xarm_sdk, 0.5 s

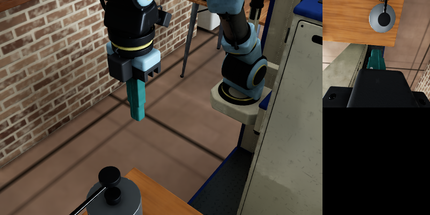R 701 -90 415, -1 0 -100, 0 -100 0, 0. Camera 1012 223 820, -58 -47 -67, -63 77 0
arm.set_servo_cartesian([700.5, -89.6, 415.1, 180.0, 0.4, 0.0])
arm.set_gripper_position(0)

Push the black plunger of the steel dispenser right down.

arm.set_servo_cartesian([757.8, -103.2, 359.6, 180.0, 0.0, -0.1])
arm.set_gripper_position(15)
